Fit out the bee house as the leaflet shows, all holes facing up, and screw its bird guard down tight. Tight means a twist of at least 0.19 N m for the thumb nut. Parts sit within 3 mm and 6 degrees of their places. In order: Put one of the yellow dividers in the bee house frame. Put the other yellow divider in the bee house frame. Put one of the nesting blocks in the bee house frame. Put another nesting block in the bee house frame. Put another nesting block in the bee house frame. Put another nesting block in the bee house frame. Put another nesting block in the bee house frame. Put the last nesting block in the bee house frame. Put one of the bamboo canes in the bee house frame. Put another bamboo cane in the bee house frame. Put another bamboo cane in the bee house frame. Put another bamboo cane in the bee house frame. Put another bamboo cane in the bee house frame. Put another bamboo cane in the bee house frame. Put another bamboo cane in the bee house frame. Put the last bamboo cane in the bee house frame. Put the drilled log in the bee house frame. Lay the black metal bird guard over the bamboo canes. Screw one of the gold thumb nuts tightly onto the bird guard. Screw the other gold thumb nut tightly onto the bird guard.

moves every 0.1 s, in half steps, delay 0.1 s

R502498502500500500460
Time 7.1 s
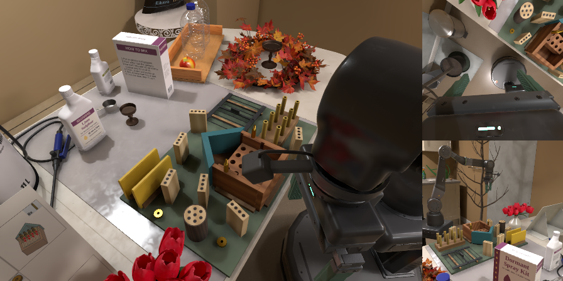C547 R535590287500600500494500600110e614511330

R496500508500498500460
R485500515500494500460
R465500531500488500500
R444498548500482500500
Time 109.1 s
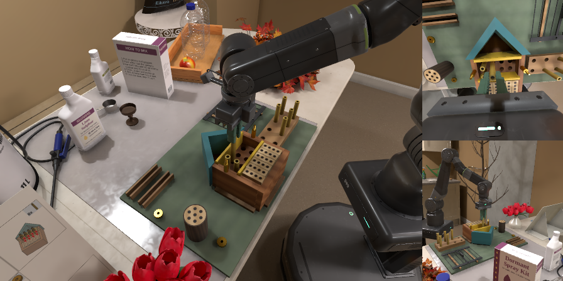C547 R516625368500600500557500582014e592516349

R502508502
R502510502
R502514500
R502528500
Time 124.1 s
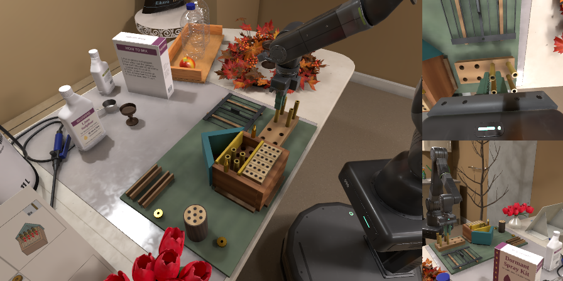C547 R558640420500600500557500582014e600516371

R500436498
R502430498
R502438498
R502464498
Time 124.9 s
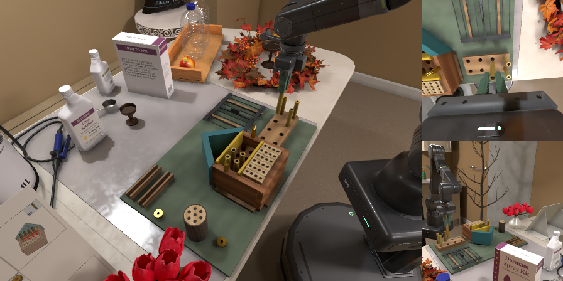C547 R558624420500600500557500582014e609512364

R494436492
R485412477
R473404461
R456418440
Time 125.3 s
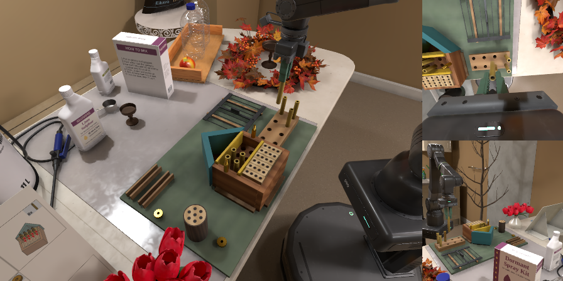C547 R556610417500600500557500582014e614510360

R441444422
R429472409
R427490403
R425500403
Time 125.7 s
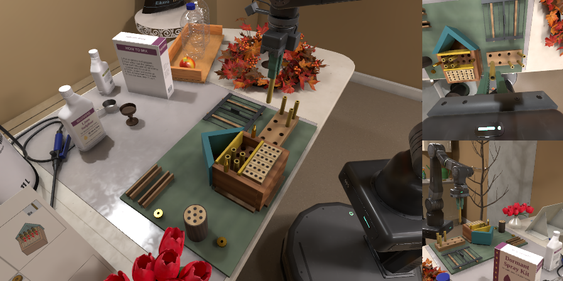C547 R540599398501600500557499582014e615509354

R425508405
R429524409
R437542418
R456568442
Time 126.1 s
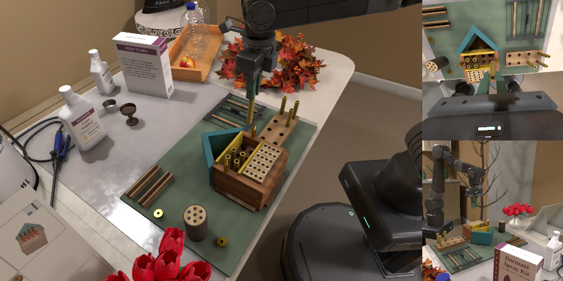C547 R524604379501600500557499582014e606511351

R477588471
R492586490
R500570496
R502546498
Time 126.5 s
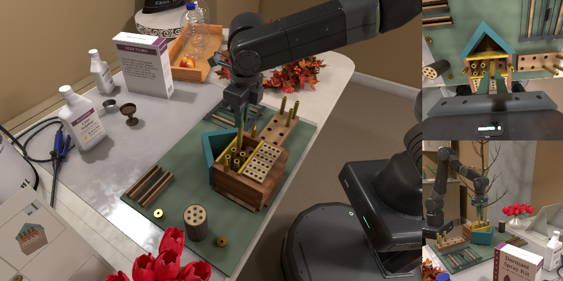C547 R521619375501600500557500582014e598514351

R502526500
R502512500
hold
hold
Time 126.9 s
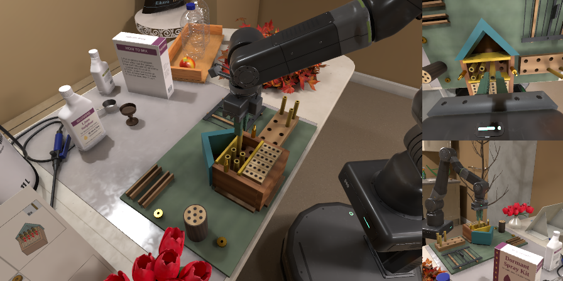C547 R521625375500600500557500582014e594515351

hold
R502504500
R502510500
R502512500
R502514500
R502528498
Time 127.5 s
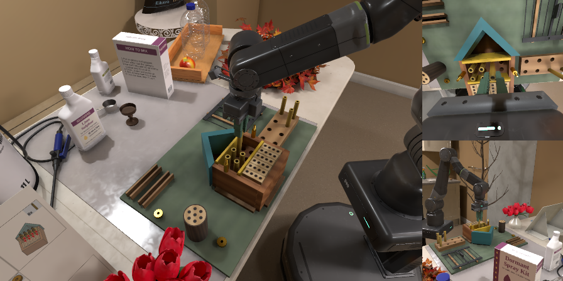C547 R521627375500600500557500582014e593516351

R502540498
R500544498
R500538500
R502528500
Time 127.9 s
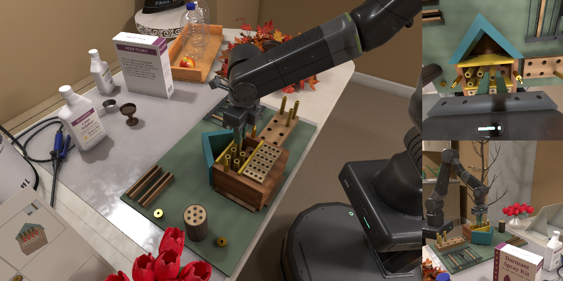C547 R521634375501600500557500582014e589518351

R502516500
R502506500
hold
hold
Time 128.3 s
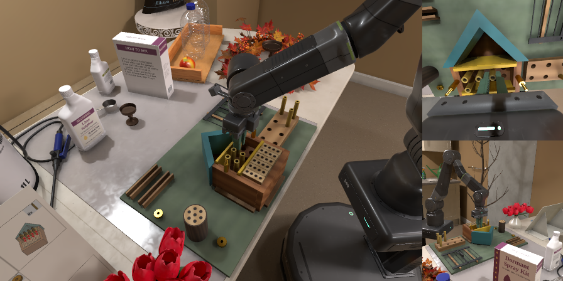C547 R521639375500600500557500582014e586519352

hold
R502500498500500500515
R502500498500500500507
hold
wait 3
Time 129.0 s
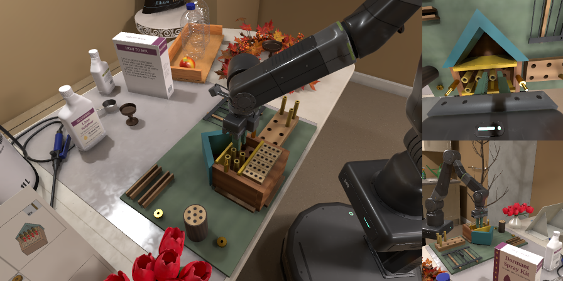C547 R521639374500600500557500582021e586519352

R502496500
R502484500
R502470500500500502509
R506444504
R516426513
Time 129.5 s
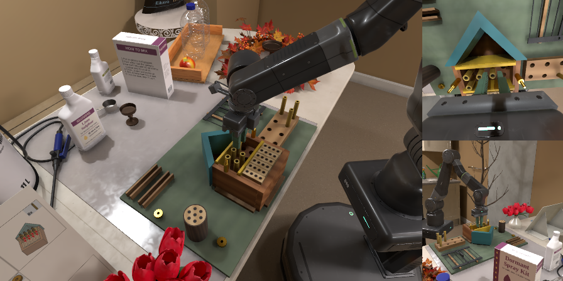C547 R521635375500600500557500582022e591517351

R543434536
R568454558
R583474573
R591490577
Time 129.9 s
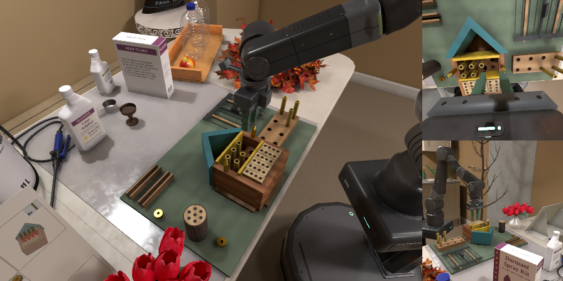C547 R529623382499600500557501582030e601513353

R593498579
R593500581502500498500
R593504581
R591510577
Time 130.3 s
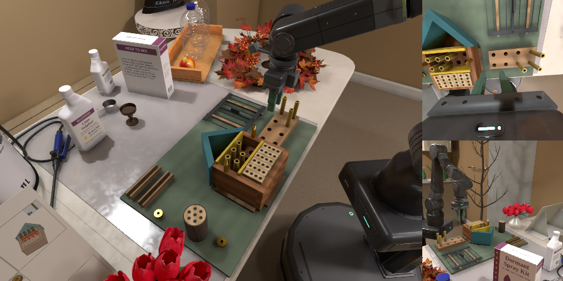C547 R552622401500600500557501582030e614510357

R578522565
R558532548
R531544527
R510550508
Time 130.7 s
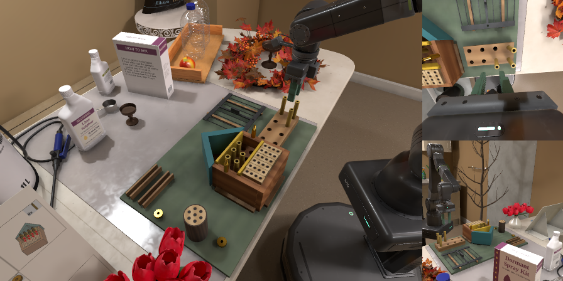C547 R567627413500600500557501582030e615510361

R502544498
R502528498
R502512498
hold
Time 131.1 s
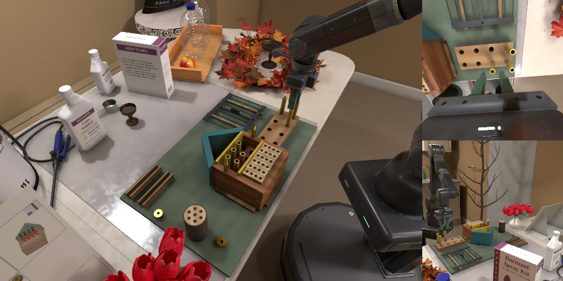C547 R568635414500600500557500582030e610511364

hold
R500512498
R500526498
R500530498
